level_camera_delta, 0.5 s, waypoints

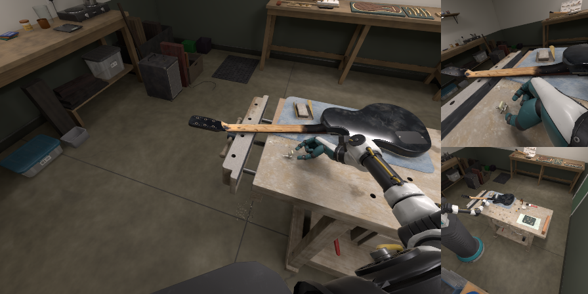R 318 624 530, -76 65 8, 11 0 99, 18, tips 15 24 124, 15 70 125, 7 44 74, -10 40 66, -21 38 59. Base. Head -18 48. Camera 662, 0 74 67, 100 0 0

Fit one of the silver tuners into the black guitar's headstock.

R477523504500500500499t500501500i500499500m500500500l500500499
